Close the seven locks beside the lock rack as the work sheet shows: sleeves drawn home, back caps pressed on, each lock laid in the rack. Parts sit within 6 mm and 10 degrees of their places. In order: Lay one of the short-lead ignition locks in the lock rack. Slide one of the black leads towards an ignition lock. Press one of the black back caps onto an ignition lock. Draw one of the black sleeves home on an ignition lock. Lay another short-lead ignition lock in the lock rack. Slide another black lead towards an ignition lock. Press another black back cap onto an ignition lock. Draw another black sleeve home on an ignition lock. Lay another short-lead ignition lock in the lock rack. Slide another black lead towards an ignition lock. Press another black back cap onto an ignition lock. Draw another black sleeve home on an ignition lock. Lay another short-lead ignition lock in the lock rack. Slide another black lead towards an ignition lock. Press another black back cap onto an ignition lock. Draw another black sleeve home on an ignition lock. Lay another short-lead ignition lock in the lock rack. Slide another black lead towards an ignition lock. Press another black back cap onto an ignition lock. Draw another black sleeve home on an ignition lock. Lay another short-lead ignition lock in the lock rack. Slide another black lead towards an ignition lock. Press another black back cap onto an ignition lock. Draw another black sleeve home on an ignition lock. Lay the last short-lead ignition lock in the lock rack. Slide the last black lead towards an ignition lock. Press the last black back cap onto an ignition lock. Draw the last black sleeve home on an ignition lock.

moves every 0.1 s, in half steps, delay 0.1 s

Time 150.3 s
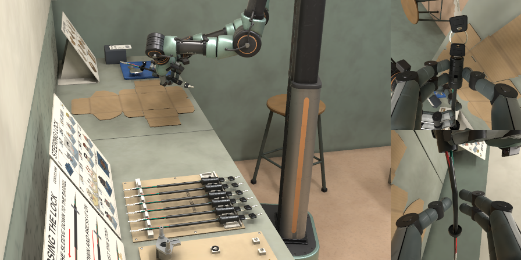C524 R461656743445521419499403475011t500485645i512513647m488513646e566611787 L479660728521573565449565444015t500517645i512485646m488484646e546611683

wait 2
R513494514
R518490532
R497490549497500497500
R466488558495500493500
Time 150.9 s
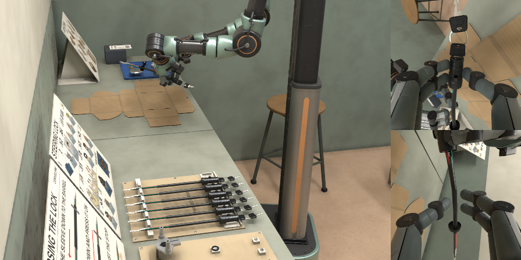C524 R463656745445521419499403475013t500484645i512515647m488514646e568612789 L479660728522573565449565444015t500517645i512485646m488484646e546611683

R438490559494500492500
R428494550495500493500i500499500
R430496534496500495500t500503499i500497499m500497499
R442498516t500502500i500497500m500498500
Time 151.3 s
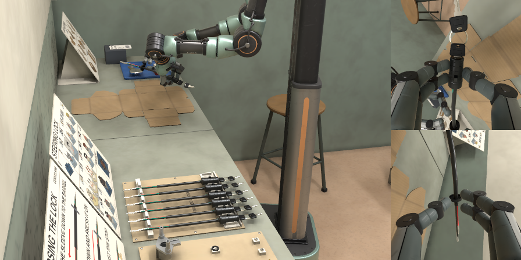C524 R452654757446521418494402479013t500484645i512515647m488514646e557611798 L479660728521573565449565444015t500517645i512485646m488484646e545611683

R456500495t500503499i500497499m500498499
R472502479t500501500i500499500m500500501
R492502475t500502499i500498499m500498499
R510502478502500499500t500499500i500501500m500501500
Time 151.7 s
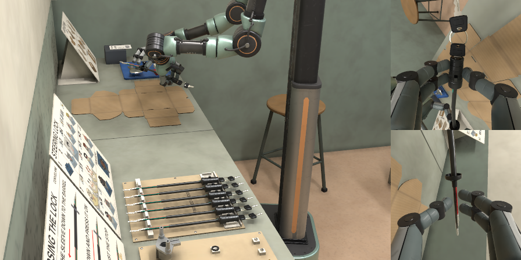C524 R442655757446520418493402480007t500487645i512512646m488512646e546609799 L479660728521573565449565444015t500517645i512485646m488484646e546611683

R534504472500494496500t500499501m500500501
R551504467500488489500t500499501i500501501m500501501
R555504466499480483500
R548504469499474477500
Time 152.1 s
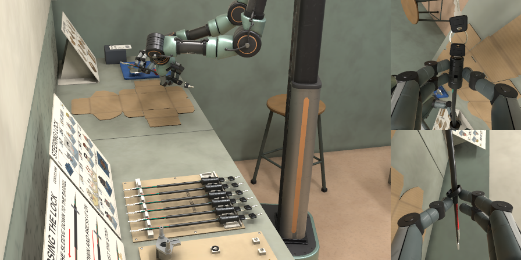C524 R447656752450522416491403480009t500486645i512512646m488512647e549610796 L479660728522573565449565444015t500517645i512485646m488484646e546611683

R541504469497472473500
R540506472497472473500
R540504472497470473500
R542506471497470473500
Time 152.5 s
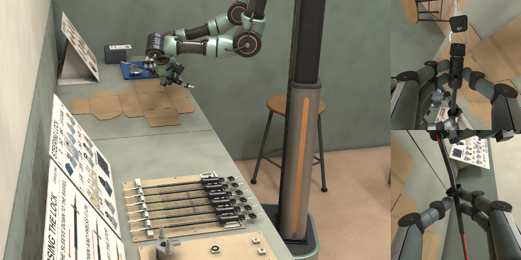C524 R456657745471528409478405478009t500487645i512512647m488512647e547609795 L479660728522573565449565444015t500517645i512485646m488484646e546611683

R542504471498470475500
R542506471498470475500
R534502477498476479500
R523502483498484486500
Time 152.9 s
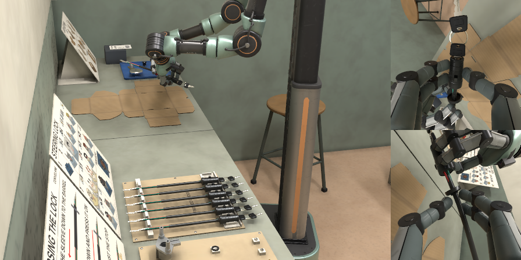C524 R465659739496529404466410474009t500487645i512512647m488512647e540607793 L479660728522573565449565444015t500517645i512485646m488484646e546611683

R518502490501492493500
R516500491
R516500491
R516502491
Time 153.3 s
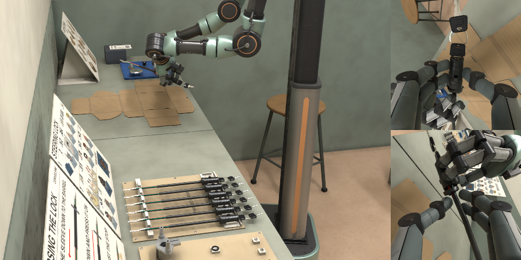C524 R469659736505529404461412471009t500487645i512512647m488512647e538606792 L479660728522573565449565444015t500517645i512485646m488484646e546611683

R514502492
R512500493
hold
hold
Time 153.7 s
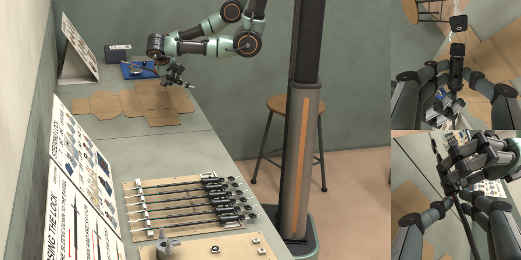C524 R471660735504530405462412471008t500488645i512513647m488512647e540607791 L480660728522573565449565444015t500517644i512485646m488484646e546611683

R500494511t500495501i500503499m500504500
R495488528498500501500t500494501i500504499
R493482551499506507500t500493501m500503500
R494478563502512514500t500498500i500502500 L502498499
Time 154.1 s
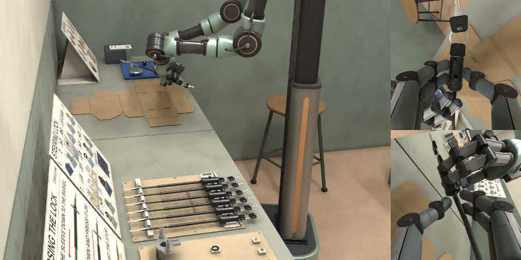C524 R470659738504529404462412471013t500484646i512514646m488515647e539607792 L479660728522573565449565444015t500517645i512485646m488484646e546611683

R492482553502518519500 L504500485497496499500
R484486533501522523500t500501500 L510506467493492499500
R478488520503524527500t500501500 L515516433487486499500
R477490517503524527500 L516522406482482499500
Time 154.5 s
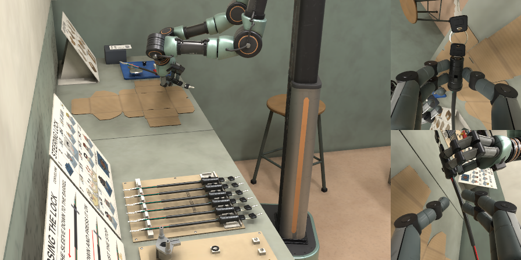C524 R467656748490530405470408474017t500482646i512516646m488516647e548609798 L479661725520574564451564441015t500517645i512485646m488484646e547611681

R477490517503524527500 L521524391480478498500
R475490517503526527500 L522522388480478498500
R476490519503526527500 L523520390480478498500
R478492520502524525500 L523520392480478498500
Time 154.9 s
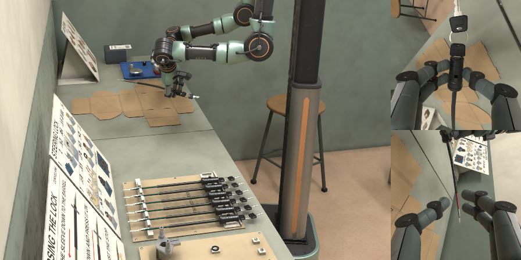C524 R462654752468528409484404476016t500483646i512516646m488516647e555611799 L483666704513582556461556427015t500517645i512485646m488484646e555611666

R479492518501522523500 L526520393480478498500
R482492514502518521500 L526518393480480498500
R485494511501514517500 L526516389480480498500
R492496508500510511500 L526516389480478498500
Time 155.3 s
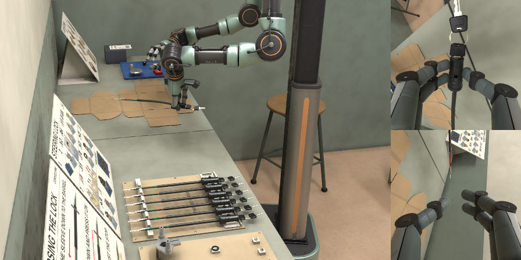C524 R456652755451523416496403476016t500483646i512516646m488516647e560612798 L487670682507589545474545414015t500517645i512485646m488484646e562606649

L528514392480478498500
L531512393480480500500
L531510393480482500500
L532510393480480498500
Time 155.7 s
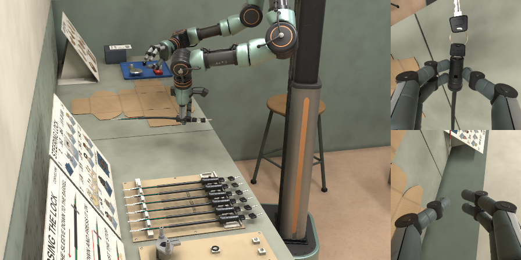C524 R455652756446521418499403476016t500483646i512516646m488516647e561612798 L492674659502595532489532406015t500517645i512485646m488484646e568597633

L534508392480480498500
L534508396482480499500
L535506394482480499500
R501498502 L536506396481480497500
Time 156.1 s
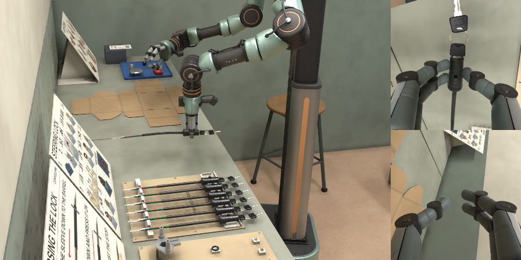C524 R455652756446521418499403476016t500483646i512516646m488516647e561612798 L499676636500598520502520402015t500517645i512485646m488484646e571585620

L538510395480482498500
L538514397480482498500
L535520409484484498500
L528524427487486499500
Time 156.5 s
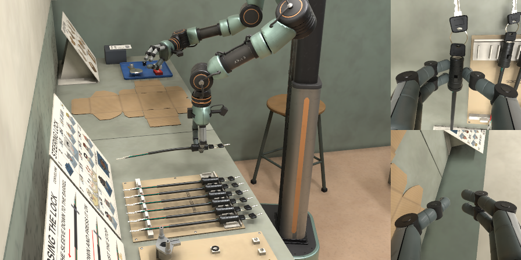C524 R455652756446521418499403476016t500483646i512516646m488516647e561612798 L506679614500600506516506401015t500517645i512485646m488484646e571575612

L520528455491490499500
L510524483
L504514498
hold
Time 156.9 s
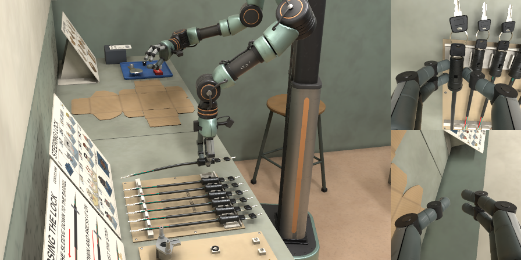C524 R455652756446521418499403476016t500483646i512516646m488516647e561612798 L510685603500600501523501403015t500517645i512485646m488484646e572577613

hold
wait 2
R503498501
L502496504
L502496506
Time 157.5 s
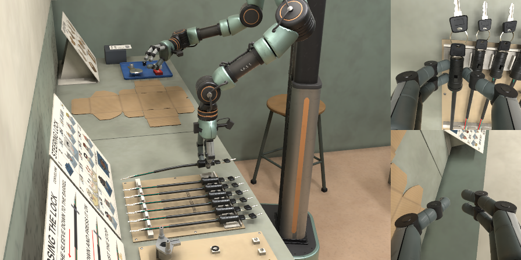C524 R455652756446521418499403476016t500483646i512516646m488516647e561612798 L510685603500600500523500403015t500517645i512485646m488484646e572578614

hold
L503496503
hold
hold
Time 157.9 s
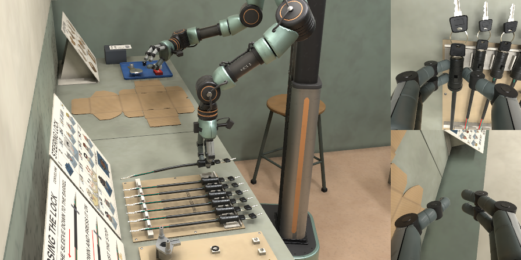C524 R455652756446521418499403476016t500483646i512516646m488516647e561612798 L510685603500600500523500403015t500517645i512485646m488484646e572578614

L501504502
L501510502
L503520501
L502524499
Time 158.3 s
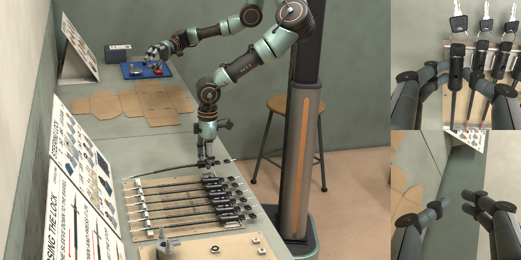C524 R455652756446521418499403476016t500483646i512516646m488516647e561612798 L510687603500600500523500403015t500517645i512485646m488484646e572579615

L503526501500498500500
L503520501
L505514502
L505508502t500484494i500516494m500514495
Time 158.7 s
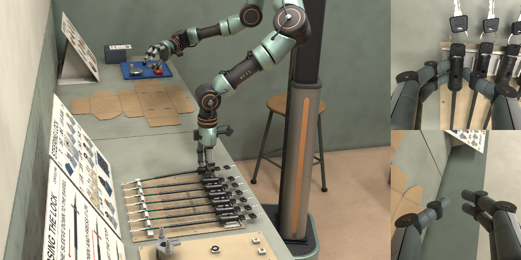C524 R455652756446521418499403476016t500483646i512516646m488516647e561612798 L510692603500600501524500403015t500517645i512485646m488484646e570584619

L503504503t500495498i500506498m500505498
Lt500501500i500499500m500499500
Lt500502500i500498500m500498500
Li500497500m500497500
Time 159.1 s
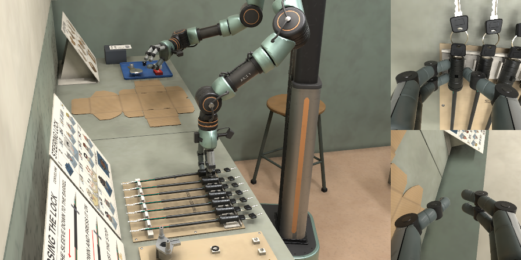C524 R455652756446521418499403476016t500483646i512516646m488516647e561612798 L510694603500600500524500403018t500519645i512484646m488484646e570586620

hold
Li500498500m500498500
Lt500501500
hold
Lt500502500i500499500
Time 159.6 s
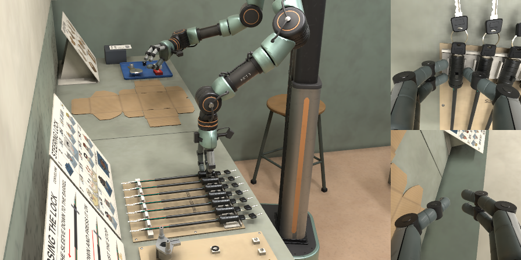C524 R455652756446521418499403476016t500483646i512516646m488516647e561612798 L510694603500600500524500403023t500520645i512480646m488480647e570586620

hold
L503496501
L503486501
L503472501
L503446503
L503426507t500505500i500495500m500495500
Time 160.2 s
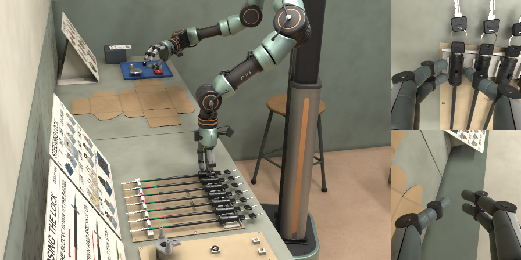C524 R455652756446521418499403476016t500483646i512516646m488516647e561612798 L510691603500600500524500403024t500522645i512480647m488480647e571583618

L506420524t500513500i500487500m500487500
L510428539t500517500i500483500m500483500
L513436546500500500500
L512448543
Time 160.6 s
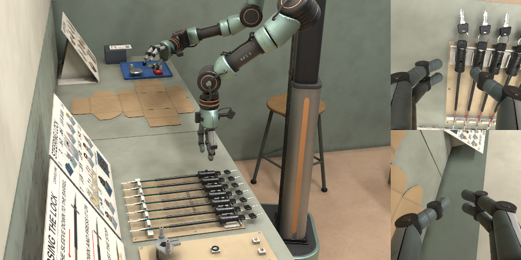C524 R455652756446521418499403476016t500483646i512516646m488516647e561612798 L511677607500600500524500403046t500533645i512469647m488470647e572566607

L508462534
L508476523
L505488511
hold
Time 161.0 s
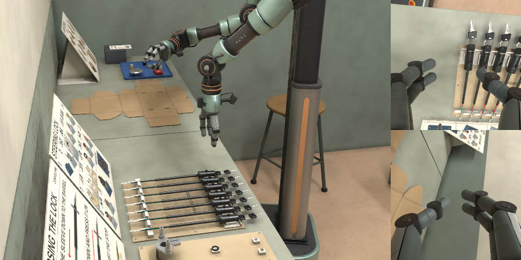C524 R455652756446521418499403476016t500483646i512516646m488516647e561612798 L513669614500600499524499403060t500539645i512462646m488463647e565552601

hold
hold
hold
hold
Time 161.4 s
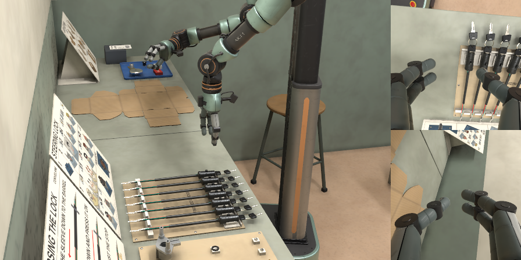C524 R455652756446521418499403476016t500483646i512516646m488516647e561612798 L513669614500600500524500403060t500539645i512462646m488463647e564551601

hold
hold
hold
hold
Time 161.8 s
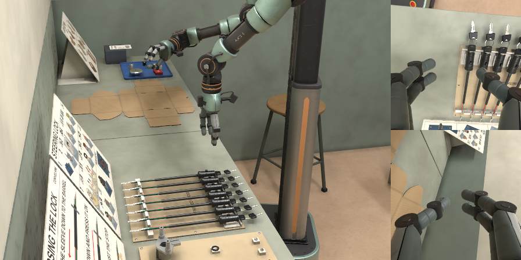C524 R455652756446521418499403476016t500483646i512516646m488516647e561612798 L513669614500600500524500403060t500539645i512462646m488463647e564551601

done
